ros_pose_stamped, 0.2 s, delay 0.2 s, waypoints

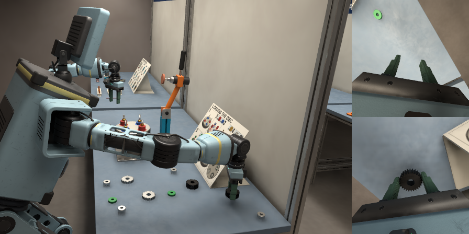R 615 -516 48, 0 0 -100, 59 81 0, 55. L 526 423 193, 0 0 -100, -30 95 0, 52. Base. Camera -208 -1250 719, 55 77 -32, 82 -56 6
right_pose: {position: {x: 0.6155, y: -0.5162, z: 0.0482}, orientation: {x: 0.312, y: 0.950, z: -0.002, w: 0.001}}
right_gripper: {position: 0.0551}
left_pose: {position: {x: 0.5261, y: 0.4226, z: 0.1926}, orientation: {x: 0.154, y: -0.988, z: -0.002, w: 0.000}}
left_gripper: {position: 0.0517}
base: {forward: 0.0000, left: 0.0000, turn_left: 0.000}

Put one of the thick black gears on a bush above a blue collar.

right_pose: {position: {x: 0.6021, y: -0.4827, z: 0.1182}, orientation: {x: 0.309, y: 0.951, z: -0.002, w: 0.000}}
right_gripper: {position: 0.0452}
left_pose: {position: {x: 0.5258, y: 0.4235, z: 0.1932}, orientation: {x: 0.148, y: -0.989, z: 0.000, w: 0.001}}
base: {forward: -0.0002, left: -0.0001, turn_left: 0.000}
